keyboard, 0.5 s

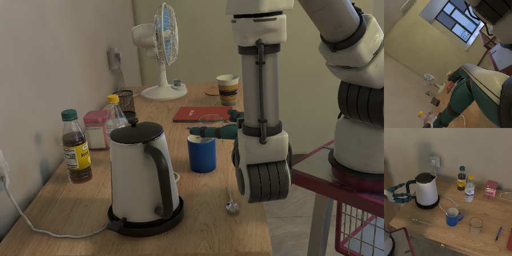R 26 320 838, -70 0 71, 71 0 70, 96, tips 15 -12 123, 21 102 125, 4 106 125, -13 107 122. Camera 559, -3 36 93, 100 7 0

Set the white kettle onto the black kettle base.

esc
